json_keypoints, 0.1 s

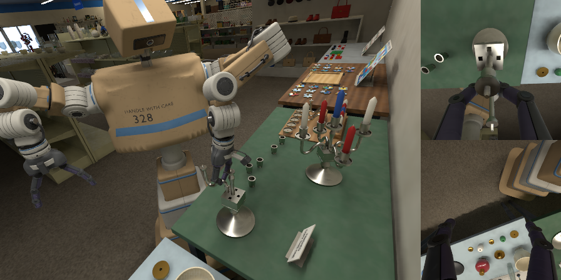R 289 -323 234, 0 0 -100, -25 97 0, 126, tips 0 -74 146, 0 74 147. L 365 144 179, -11 -8 -99, 64 -77 -1, 4, tips 0 10 146, 0 -11 146. Base. Camera 841 30 637, -83 17 -53, 27 96 -12
{"right": {"points": [288.7, -323.1, 354.2, 306.7, -393.5, 233.9, 270.8, -251.9, 234.4], "thumb": [0.0, -74.4, 146.1], "index": [0.0, 73.7, 146.7]}, "left": {"points": [378.2, 153.5, 297.9, 372.6, 134.3, 179.0, 356.9, 152.9, 179.2], "thumb": [0.0, 9.7, 145.6], "index": [0.0, -11.1, 145.5]}, "base": [0.0, 0.0, 0.000]}

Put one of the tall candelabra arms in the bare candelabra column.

{"right": {"points": [288.8, -322.9, 354.2, 306.7, -393.5, 234.0, 270.9, -251.8, 234.3], "index": [0.0, 73.6, 146.8]}, "left": {"points": [377.7, 153.9, 297.0, 371.4, 136.9, 177.9, 358.6, 152.2, 178.1], "thumb": [0.0, -21.5, 126.4], "index": [0.0, 32.5, 110.9]}, "base": [0.1, -0.1, 0.000]}
